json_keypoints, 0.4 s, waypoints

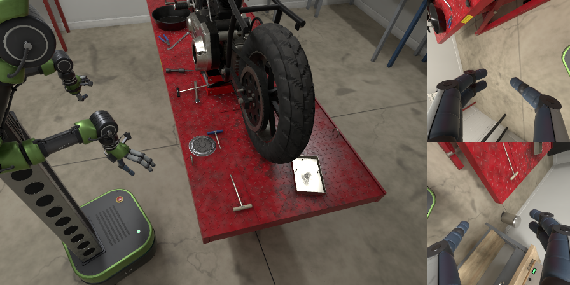R 228 -290 1016, 40 -50 -76, 48 -60 64, 105, tips 0 -62 146, 12 60 147, -12 60 147. L 229 289 1017, 40 51 -76, -47 -60 -65, 39, tips 0 29 145, 12 -28 147, -12 -28 147. Base. Camera 61 -947 1906, 40 51 -76, 80 -60 2
{"right": {"points": [179.5, -229.8, 1108.3, 198.0, -252.9, 976.3, 257.4, -327.5, 1056.7], "thumb": [0.0, -61.5, 145.8], "index": [11.5, 60.3, 146.6], "middle": [-11.5, 60.3, 146.6]}, "left": {"points": [181.4, 228.5, 1108.4, 215.4, 271.5, 997.5, 243.5, 307.1, 1035.9], "thumb": [0.0, 28.8, 145.1], "index": [11.5, -27.7, 146.6], "middle": [-11.5, -27.7, 146.6]}, "base": [0.0, 0.0, 0.000]}

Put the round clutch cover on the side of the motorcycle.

{"right": {"points": [181.6, -228.1, 1108.3, 199.7, -251.2, 976.1, 259.5, -326.1, 1056.8], "thumb": [0.0, -61.8, 145.8], "index": [11.5, 60.7, 146.6], "middle": [-11.5, 60.7, 146.6]}, "left": {"points": [183.5, 230.2, 1107.6, 217.1, 272.9, 996.4, 245.6, 309.0, 1035.1], "thumb": [0.0, 29.1, 145.1], "index": [11.5, -27.3, 146.5], "middle": [-11.5, -27.3, 146.5]}, "base": [60.9, 62.5, -0.221]}
